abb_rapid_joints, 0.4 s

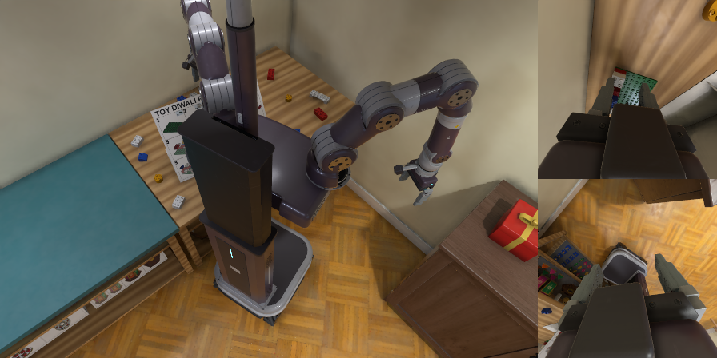R joints 47 34 28 107 1 11 -5, 287 -430 134, 0 0 -100, -67 -74 0, 94. L joints 49 55 20 72 -11 35 -48, 347 556 113, -10 5 -99, -14 -99 -4, 45. Torso joints 780. Base. Camera -508 -345 1148, 47 29 -83, 54 -84 0
T_ROB_R: MoveAbsJ [47.0,34.4,27.8,107.3,0.6,10.5,-5.1], vmax, fine, tool0;
T_ROB_R: g_MoveTo 94.0;
T_ROB_L: MoveAbsJ [49.1,55.0,19.6,72.1,-11.0,35.2,-47.8], vmax, fine, tool0;
T_ROB_L: g_MoveTo 45.5;
Set_torso [779.8];
Set_base [0.0,0.0,0.0];

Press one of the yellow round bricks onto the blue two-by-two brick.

T_ROB_R: MoveAbsJ [47.0,34.3,27.8,107.3,0.8,10.5,-5.4], vmax, fine, tool0;
T_ROB_L: MoveAbsJ [39.0,66.0,15.3,60.0,-2.5,38.8,-35.5], vmax, fine, tool0;
Set_base [0.0,0.1,0.0];
